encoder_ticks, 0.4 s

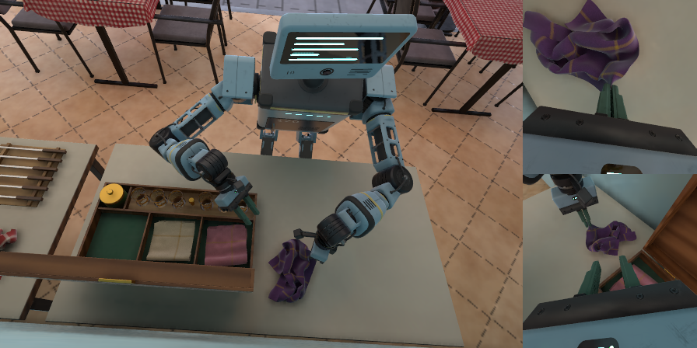R joints 82 50 -35 120 77 -73 -7, 535 -171 207, 47 60 -65, 85 -52 14, 34. L joints 108 11 -70 70 72 -99 -55, 605 52 90, 5 -4 -100, -94 34 -6, 2. Torso joints 371. Base. Camera 852 -176 1022, -50 3 -86, -4 100 6
2983,2618,1654,3417,2924,1219,1972,34,3273,2178,1248,2847,2865,927,1421,2,371,0,0,2048

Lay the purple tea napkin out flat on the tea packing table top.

2959,2636,1660,3426,2927,1269,1980,34,3320,2147,1288,2812,2880,899,1490,0,371,0,0,2048
